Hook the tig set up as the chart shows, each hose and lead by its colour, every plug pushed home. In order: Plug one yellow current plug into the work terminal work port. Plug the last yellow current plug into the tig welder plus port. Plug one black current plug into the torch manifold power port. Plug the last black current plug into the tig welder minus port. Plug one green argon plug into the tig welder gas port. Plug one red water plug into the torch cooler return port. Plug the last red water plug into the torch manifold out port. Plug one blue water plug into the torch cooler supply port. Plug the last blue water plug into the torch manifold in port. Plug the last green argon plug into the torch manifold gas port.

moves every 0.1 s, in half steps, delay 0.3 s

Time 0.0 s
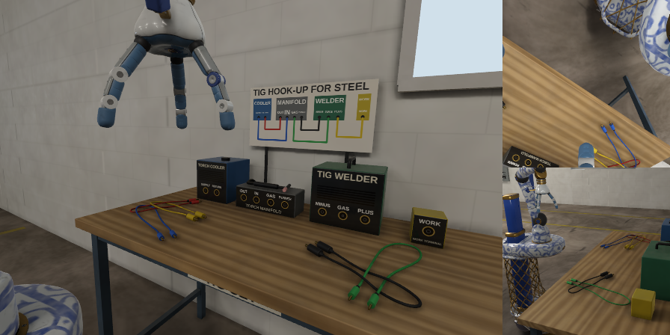C509 R475497336500600500407500536142t500418647i571541647m429541647e406454298

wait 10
B502502500
B506509500
B512518500
B518526500
B524534500
B528541499
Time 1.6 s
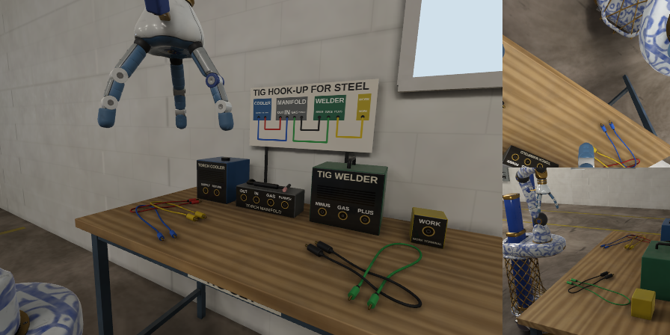C509 R474497338500600501407500536142t500418647i571541647m429541647e405454300

B532547499
B536552500
B539556500
B540558499
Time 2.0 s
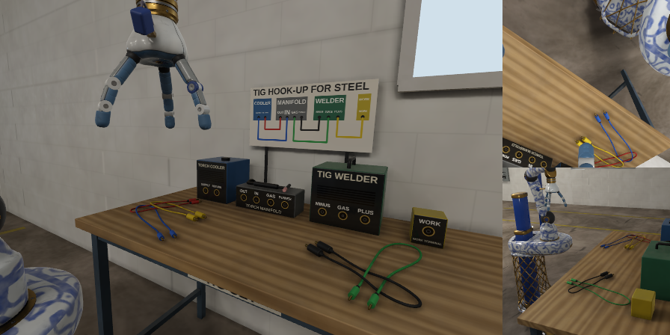C509 R463497354500600501407500536142t500418647i571541647m429541647e395454313

B540557499
B539556500
B537553500
B534550499
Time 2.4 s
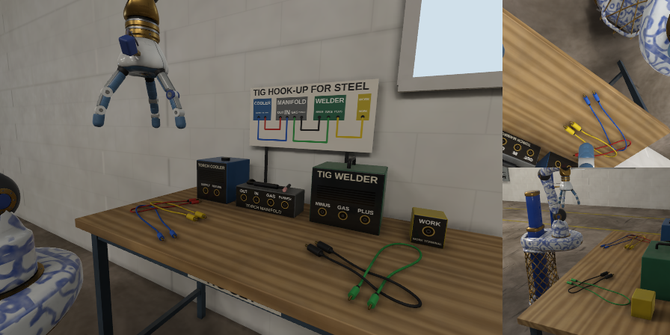C509 R447497377500600500407500536142t500418647i571541647m429541647e380454336

B530544499
B525537500
B520529500
B515521500
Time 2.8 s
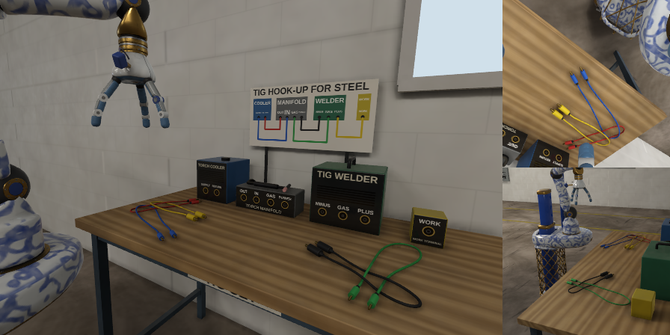C509 R432497399500600500407500536142t500418647i571541647m429541647e364454359

B508512500
hold
hold
hold
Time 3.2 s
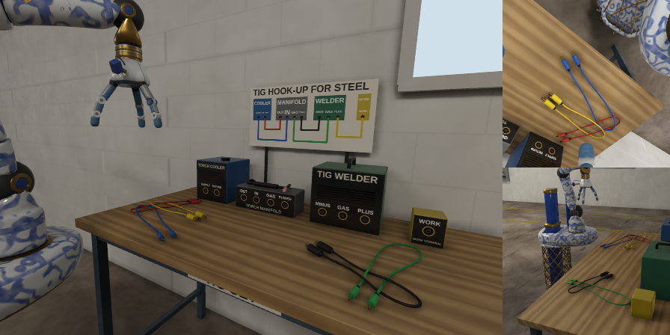C509 R424497411500600500407500536142t500418647i571541647m429541647e355454372

hold
hold
hold
hold
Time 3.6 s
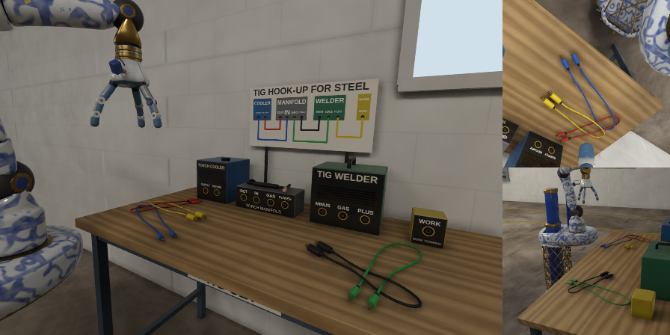C509 R424497411500600500407500536142t500418647i571541647m429541647e355454373

R503504513500508500500t500502500i498499500m502499500
R507508526498520499500t500508500i493496500m507496500
R508514533498532499500t500512500i490494500m510494500
R507518532498544499500t500511500i491495500m509495500
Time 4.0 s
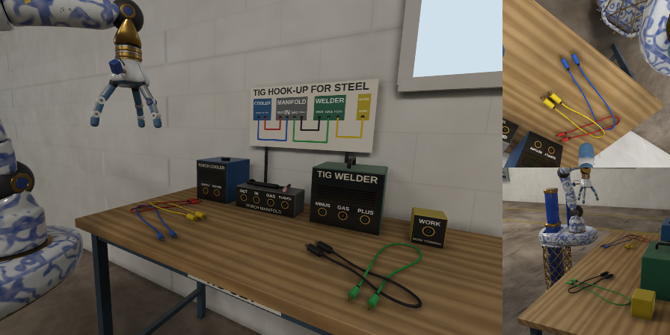C509 R424497411500600501407500536142t500418647i571541647m429541647e355454373

R507520532500554500500t500509500i491495500m509495500
R507524535500562500500t500506500i491495500m509495500
R507526535500564500500t500505500i491495500m509495500
R508528533501566498500t500505500i491495500m509495500
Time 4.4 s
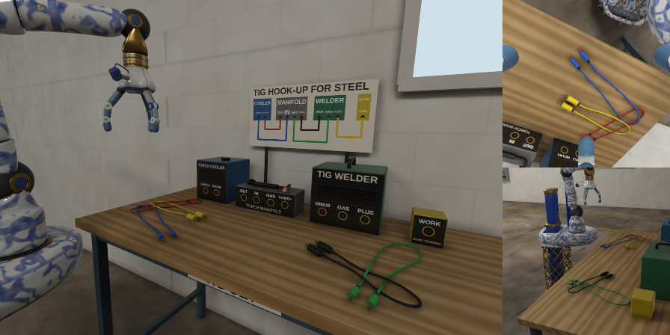C509 R426500417500600499420501560123t500431647i560535647m440535647e355452379

R507530535503566499500t500506500i491495500m509495500
R507532537505564498500t500507500i491494500m509494500
R507534539505564498500t500508500i490494500m509494500
R509536540507564499500t500508500i490494497m510494497
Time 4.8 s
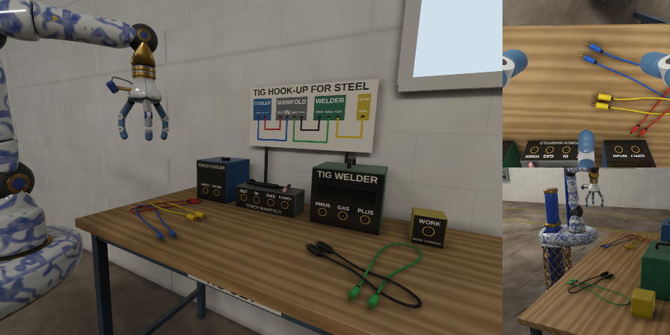C509 R427506425500600499456501590103t500438647i550529647m450529647e356451387

R508540542508564497500t500508500i490494493m510494493
R507540544511564496500t500508499i490494488m511494489
R507542544511564496500t500509499i490494488m511494488
R509544545511564496500t500511493i490495492m510495492
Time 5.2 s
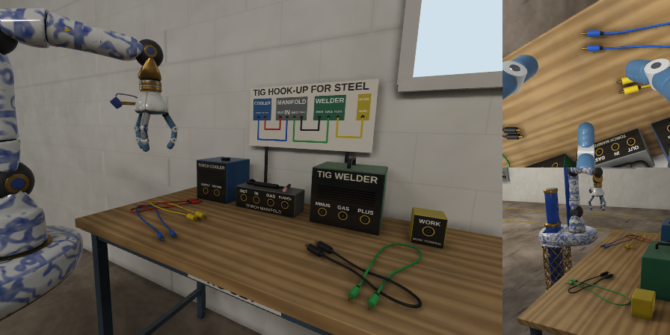C509 R429513433501600503502497600079t500447647i538522646m461522646e357451392

R510546547512564495500t500512490i492496496m508496496
R508548546513564495500t500512488i497499499m502499499
R508548546514564494500t500511491i497498499m503498499
R508548546514562494500t500509496i498499500
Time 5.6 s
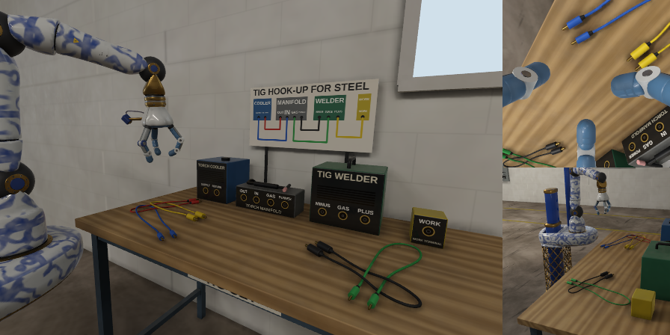C509 R431523443506599508547490588051t500459643i526515633m474515633e358451396

R507548546515562492500t500506499i500499500m501499500
R508550546515562492500t500499502i493496496m507496496
R508550546516562490500t500493502i499500500m501500500
R508550546516562490500t500500499
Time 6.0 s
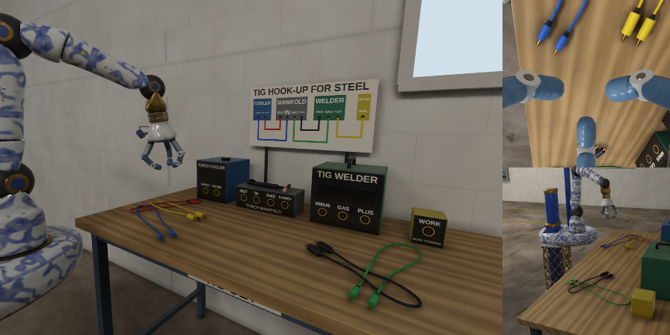C509 R433533453514598513580481556037t500472633i522513632m478513632e359451401

R507548544519562489500t500504498
R508550542519562489500
R507550541517562488500
R507548541518562486500
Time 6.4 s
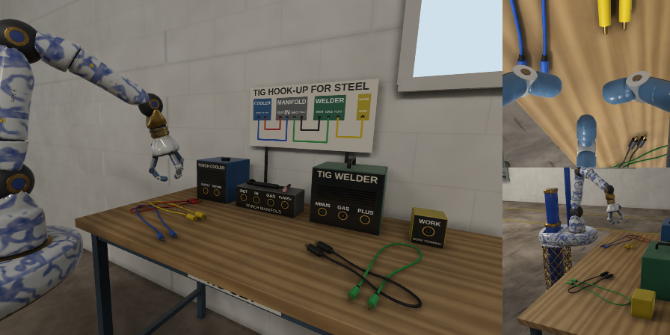C509 R435544463526595514595472512036t500470634i520512632m480512632e360452407

R507546539518562486500
R507544537518560486500
R507544535516560486500e468534593
R508544533517562484500
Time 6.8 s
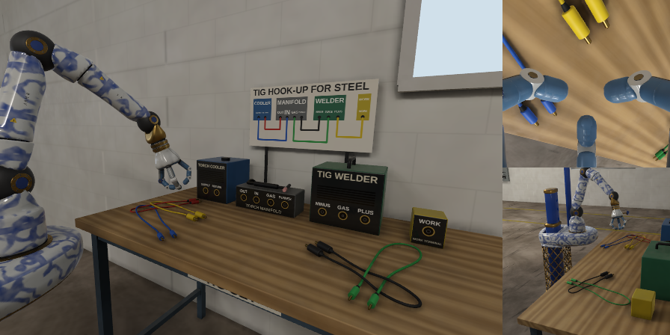C509 R437554472539591511588466465034t500475633i521513632m479513632e360454418

R510544534517562484500
R510546534517560484500
R511552532516552486500
R511554528512542488500
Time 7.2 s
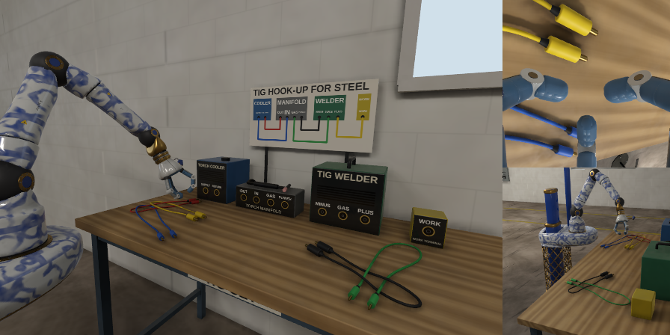C509 R439564479551586501560466427034t500475633i521513632m479513632e355461436

R511552519507526495500
R509544509504510497500
R505526503
hold
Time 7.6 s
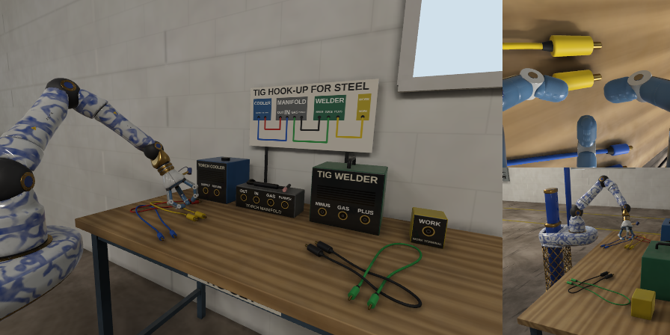C509 R441575485556582491528471408034t500475633i521513632m479513632e349475456

hold
R501498498
hold
hold
R508508497
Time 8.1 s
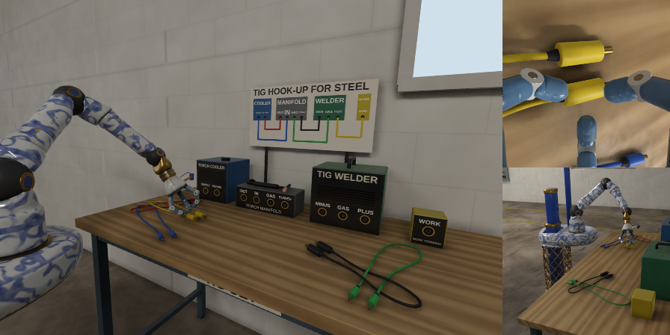C509 R442579486557582491526472408034t500475633i521513632m479513632e349480460

R515518496500498500500
R513526495
R505526498
R500520500
R500514500500502500500
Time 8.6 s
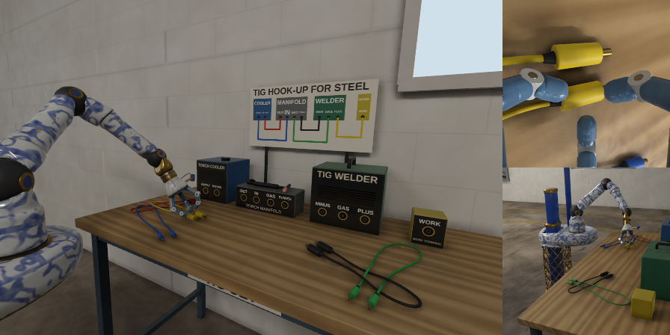C509 R444581485557582491526472408034t500475633i521513632m479513632e351481461

R500508500500512500500
R500504500500522500500
R499502497500534500500
R499502497500542500500
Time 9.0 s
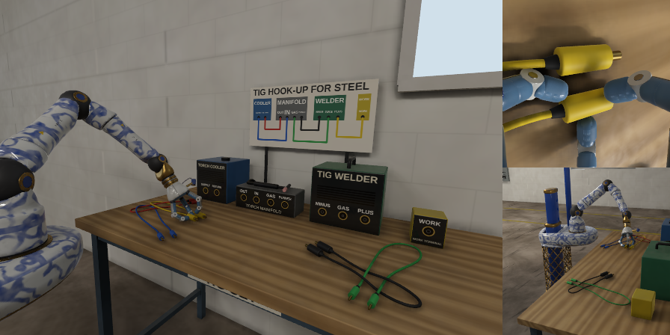C509 R444586485557582491526471408034t500475633i521513632m479513632e352484463

R499502497498546499500
R501502498498546499500
R501504498498540499500e518532518
R501504498500530500500
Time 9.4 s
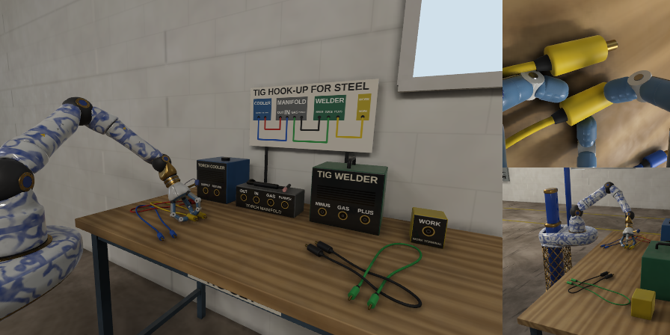C509 R444586485553582479505472404034t500475632i521513632m479513632e351490467

R502504496499518502500
Rt500500501
hold
R501504498498500499500
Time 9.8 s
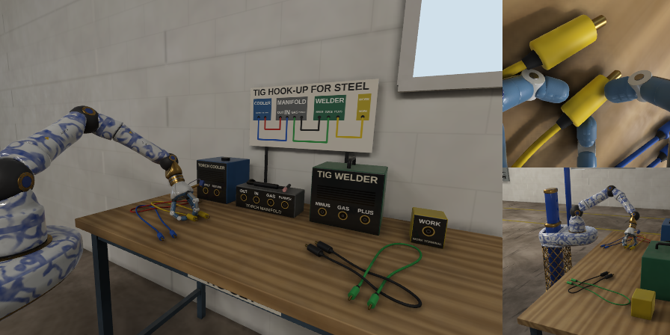C509 R443586484545582465478472407034t500475632i522513632m479513632e354496471

Rt500499501i500499501
hold
Rt500503500i501500500m502498500
Rt500505500m504497500
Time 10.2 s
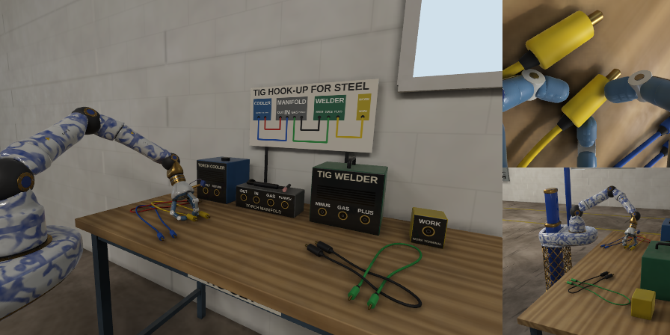C509 R443586484544582463475472407033t500475633i521513632m479513632e354496471

hold
Rt500504500m504497500
Rt500503500m502499500
Rt500500499i498499499m502499499
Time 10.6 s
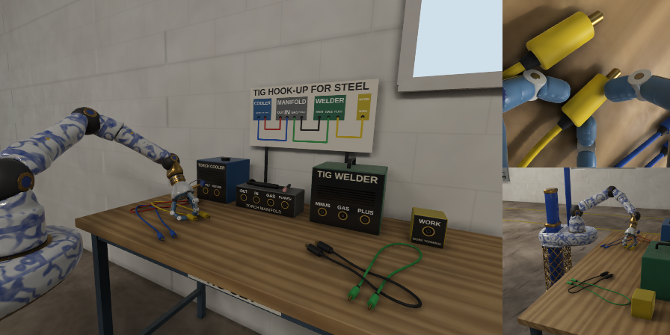C509 R443586484544582463475472407031t500477633i522512632m480512632e354497471

Rt500502498i494497498m505497497
Rt500504497i491495496m508495495
Rt500504498i493496497m506496496
Rt500502499i495498499m504497498
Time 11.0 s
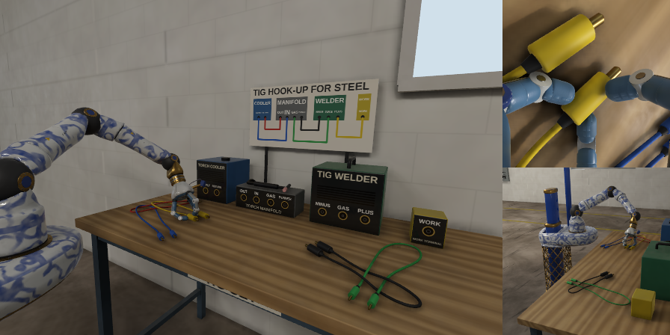C509 R443586484544582463475472407028t500480633i523513632m483511633e354497471

Ri496498499
Rt500503498i496498499m505497497
Rt500503499i497498500m504497498
hold
